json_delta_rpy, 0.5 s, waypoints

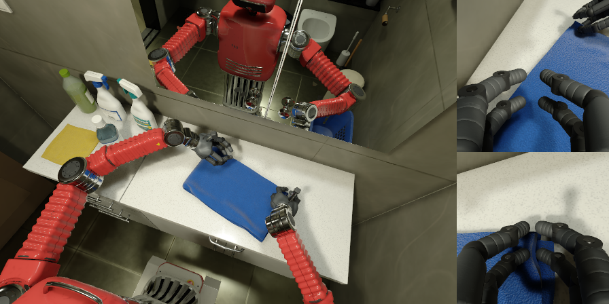R 633 -368 45, 70 -12 -71, -26 -96 -9, 5, tips 18 -10 146, 18 10 146, -18 11 147, -18 -11 147. L 685 -99 116, 24 -75 -61, -95 -31 0, 14, tips 18 15 146, 18 -15 147, -18 -16 147, -18 15 147. Camera 257 -206 922, 48 11 -87, 32 -95 5

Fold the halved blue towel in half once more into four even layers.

{"right": {"position": {"x": -1.9, "y": -3.4, "z": 1.9}, "rotation": {"roll": -2.7, "pitch": 0.7, "yaw": 0.0}, "grip": 0.12, "thumb": {"thumb_x": 0.0, "thumb_y": -4.0, "thumb_z": 0.1}, "index": {"index_x": 0.0, "index_y": 4.7, "index_z": 0.0}, "middle": {"middle_x": 0.0, "middle_y": 3.5, "middle_z": 0.0}, "ring": {"ring_x": 0.0, "ring_y": -3.8, "ring_z": 0.0}}, "left": {"position": {"x": 0.1, "y": 0.0, "z": -0.1}, "thumb": {"thumb_x": 0.0, "thumb_y": 0.1, "thumb_z": 0.0}, "index": {"index_x": 0.0, "index_y": -0.3, "index_z": 0.1}, "middle": {"middle_x": 0.0, "middle_y": 0.3, "middle_z": -0.1}, "ring": {"ring_x": 0.0, "ring_y": 0.1, "ring_z": -0.3}}}
